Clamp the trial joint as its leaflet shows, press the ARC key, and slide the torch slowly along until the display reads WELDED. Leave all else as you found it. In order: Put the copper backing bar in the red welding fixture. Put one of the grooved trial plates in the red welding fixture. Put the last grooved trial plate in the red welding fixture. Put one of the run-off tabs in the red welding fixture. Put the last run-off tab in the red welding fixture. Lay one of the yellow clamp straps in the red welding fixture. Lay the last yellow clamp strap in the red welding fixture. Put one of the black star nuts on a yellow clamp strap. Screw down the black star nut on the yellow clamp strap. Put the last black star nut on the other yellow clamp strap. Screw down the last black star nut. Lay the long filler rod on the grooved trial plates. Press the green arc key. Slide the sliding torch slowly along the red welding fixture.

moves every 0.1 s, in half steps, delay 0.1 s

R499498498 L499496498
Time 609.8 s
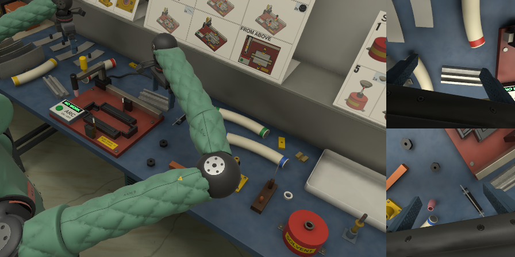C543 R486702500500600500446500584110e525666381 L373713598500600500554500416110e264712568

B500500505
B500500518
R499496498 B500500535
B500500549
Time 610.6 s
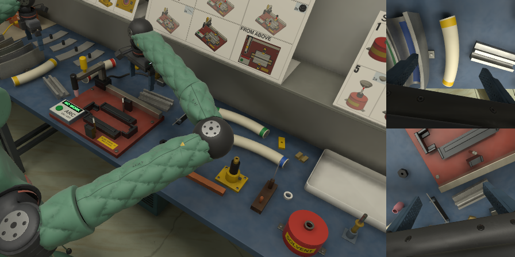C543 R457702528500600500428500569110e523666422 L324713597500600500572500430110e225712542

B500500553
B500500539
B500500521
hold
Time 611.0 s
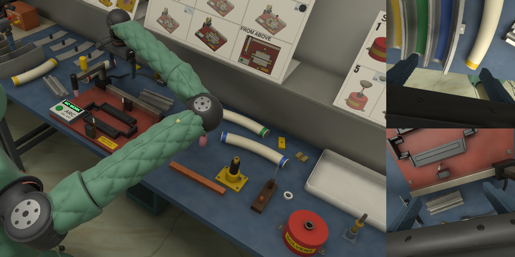C543 R441702539500600500421501561110e519666441 L301713592500600500579500439110e209712527

L503496497
hold
hold
R512504478500508500500 B500500500
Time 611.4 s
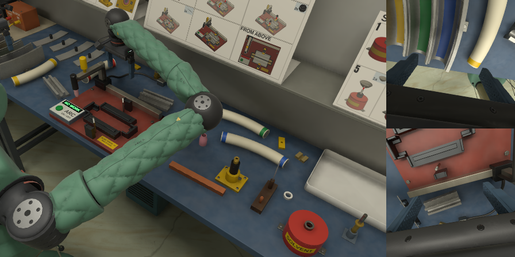C543 R440702539500600500420500561110e518666442 L301713592500600500579500439110e208712526

R529512460501518498500
R549522438501528498500
R556524428499534498500
R559528422498538499500e541512430
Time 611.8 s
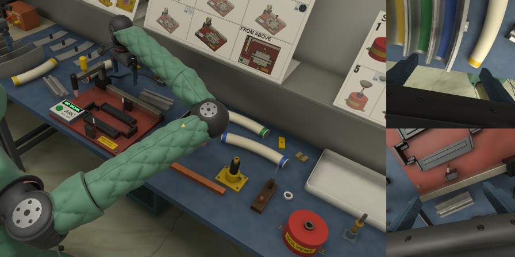C543 R449706529501600499433501574110e526668430 L301712592500600500579500439110e208712526

R559528422499538498500e540510426
R559526422499536498500e538514425
R559526422499536498460e537516423
R562528421501538498460e533520420
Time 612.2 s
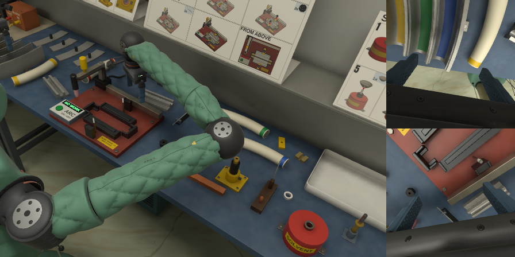C543 R461713513503600498455503589106e535670412 L301713592500600500580500439110e208712526

R559528422501538498460e529518419
R559530422499538498462
R559530422499538496500
R559530422501536496500
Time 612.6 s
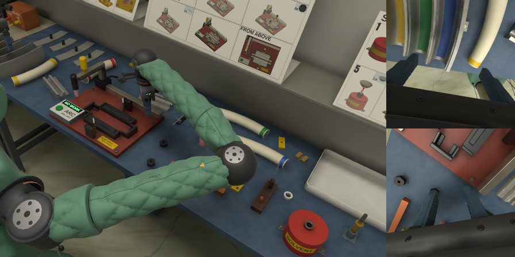C543 R475720495504600498485503599046e541675392 L301713592500600500580500439110e208712526

R559532422501536498500e519526412
R562534421501538498500e516526407
R560532420501538496500e510526412
R559532422499538496500e508530413
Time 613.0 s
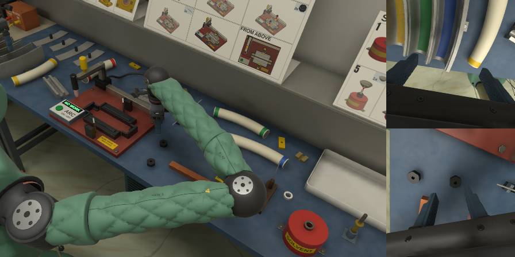C543 R487727481505600497509502600046e544680371 L301712592500600500580500439110e208712526

R559530422499538496500e504530412
R562526421501538498500e499530407
R559520422501536496500
R556518426501534496500
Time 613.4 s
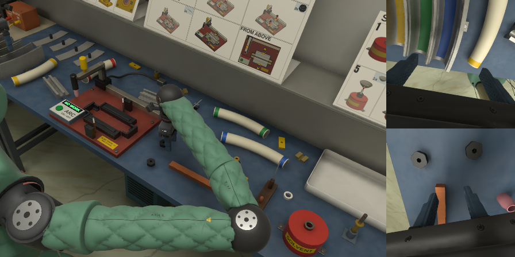C543 R499733465507600496536501593046e544686350 L301712592500600500579500439110e208712526

R548516434501530496500
R537516452501522498500
R525518467501516498500
R512512485
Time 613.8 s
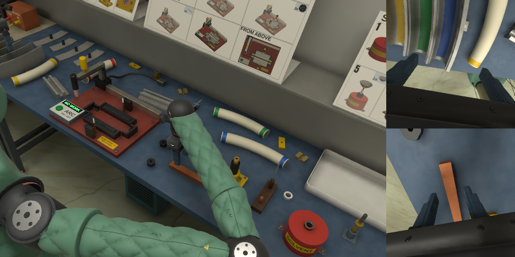C543 R507737454508600495551500586046e542692337 L301713592500600500580500439110e208712526

hold
hold
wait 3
R501496496
R502496494
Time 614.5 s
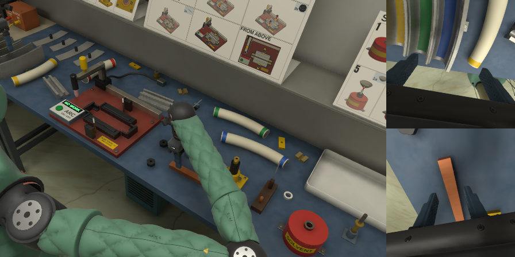C543 R508737454508600495552500585046e542692337 L301713592500600500579500439110e208712526

hold
hold
hold
R518504488497500495500
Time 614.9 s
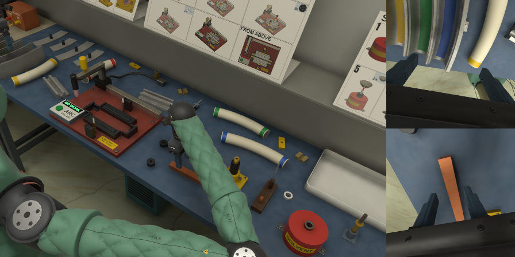C543 R508737453508600495552500585046e542692336 L301713592500600500579500439110e208712526

R535512476494500490500
R547516469491500487500e497504487
R550518467491500485500e495500486
R545518470491500485500e498508491
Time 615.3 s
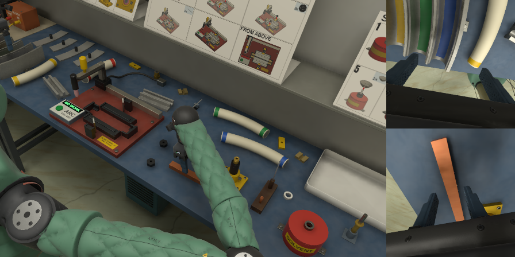C543 R517740448516598490552500585046e541693332 L301713592500600500579500439110e208712526

R536522474493500488500e500514494
R522526485496500493500e500506500
R510530492499500496500e501508502
R503528497
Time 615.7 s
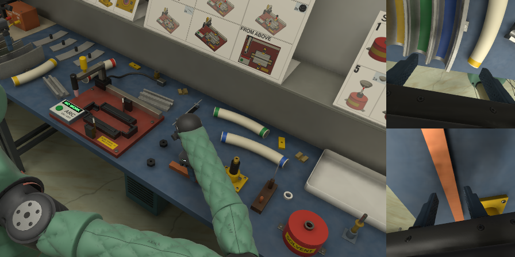C543 R522747445522597486552500585046e541696330 L301713592500600500580500439110e208712526

R501526496
R499518496
hold
hold
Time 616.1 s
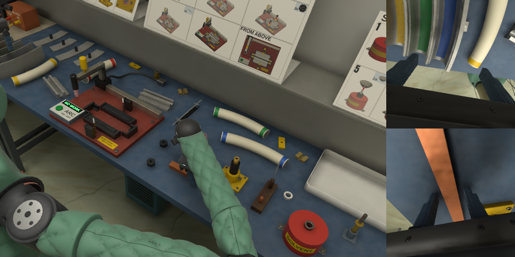C543 R522750445522597486552500585046e541697330 L301713592500600500579500439110e208712526

R501496498500500500460
R501498498500500500460
R501498498500500500460
R501498498500500500477
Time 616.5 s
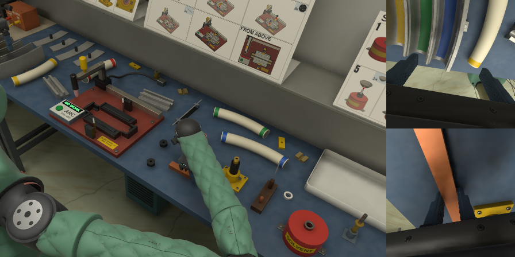C543 R522750445522596486552500585024e541697330 L301713592500600500579500439110e208712526

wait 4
R498482499
R491466502
R473456518
R450454535500502500500
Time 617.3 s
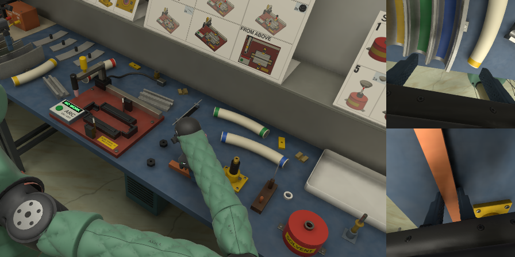C543 R521746446522597486552500585024e542695333 L301713592500600500580500439110e208712526

R430460554e517462593
R417464565500502500500e515452609
R412466568e511452618
R408462567e506454621
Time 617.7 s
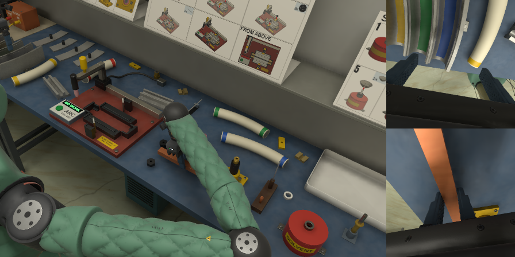C543 R506740458522597485554501584024e544687353 L301713592500600500580500439110e208712526

R409458563e499456622
R410460561500502500500e494456620
R407462563e488458625
R410468561e481460623
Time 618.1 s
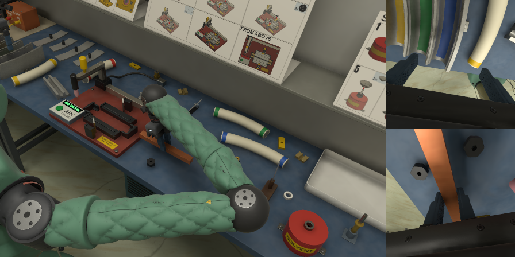C543 R487733471522596485555501584024e543678377 L301713592500600500579500439110e208712526

R407474565e476464626
R407484565e469470628 L501496496
R404490566e465476629
R406496567501502498500e461482628
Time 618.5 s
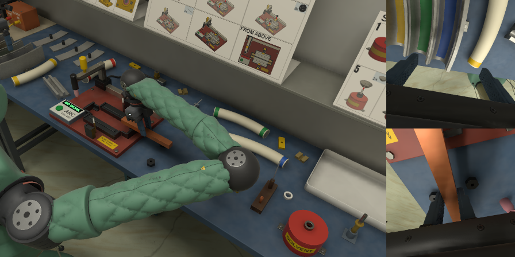C543 R467730485522596485555501584024e538671402 L301713592500600500580500439110e208712526

R406498567e455482625
R404498566502500501500e448484621
R410494561502500501500e446488612
R415492558e446492604
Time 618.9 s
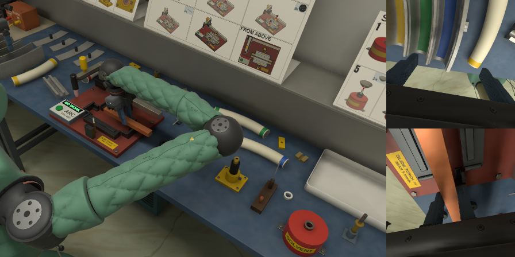C543 R447731500522596485556500583024e528667426 L301713592500600500579500439110e208712526

R424492553e447494592
R440500542501500502500e454500573
R464508526e471508548
R483516510e486514531
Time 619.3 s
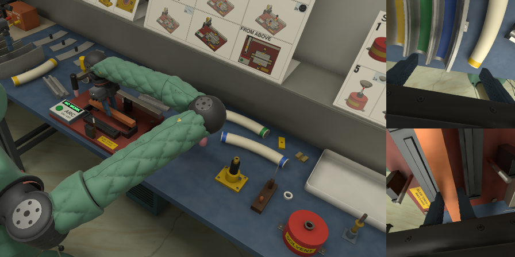C543 R433732510521597485556500583024e519666440 L301713592500600500579500439110e209712526

R495510503e491510520
hold
hold
hold
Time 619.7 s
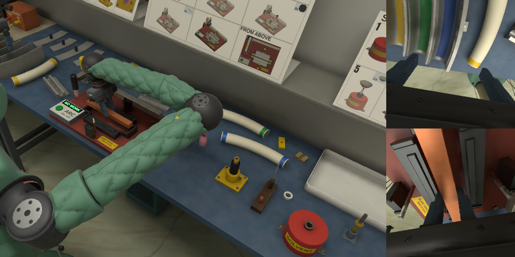C543 R432735511521597486556500583024e519667441 L301713592500600500579500439110e208712526

R501502498
R501512496501502498500
R501518496
R501516498
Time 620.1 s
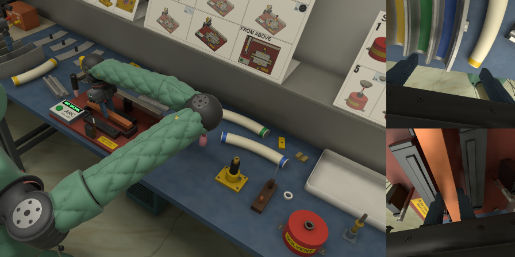C543 R432737511522597486557500582024e519669442 L301713592500600500580500439110e208712526

R501516498
R499516498
R499516498
R499514496
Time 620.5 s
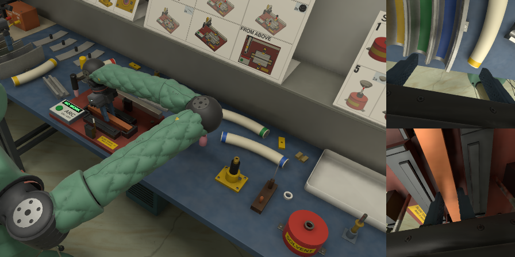C543 R432743511522597486557500582024e519672443 L301713592500600500579500439110e208712526

R499506496
hold
hold
R501498498500500500510
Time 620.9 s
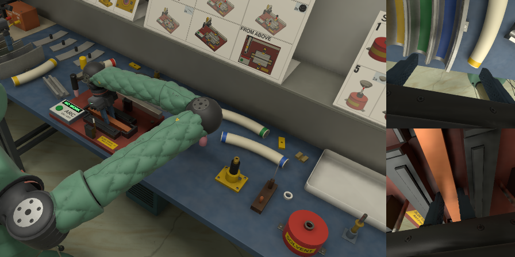C543 R432745511522597486556500583024e519673443 L301713592500600500579500439110e208712526

R501498498500500500507
hold
hold
hold
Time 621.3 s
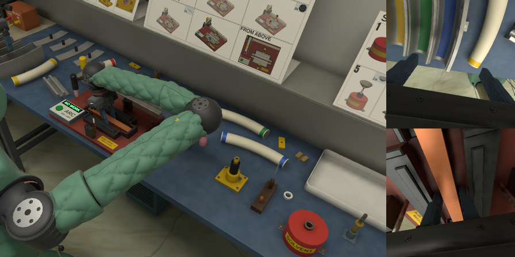C543 R432745511522596485556500583031e519673444 L301713592500600500580500439110e208712526

hold
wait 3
R499470496
R503442497498500499500
R517418498493498496500e485452494
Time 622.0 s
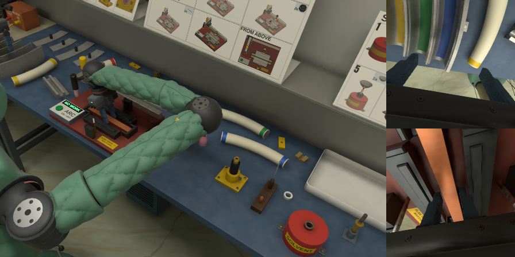C543 R432739511522596485556500583031e519670443 L301713592500600500579500439110e208712526

R533412500486492492500e472416487
R544412507483488494500e464396480
R551424517483486495529e461406482
R559454534486486492500e453420498
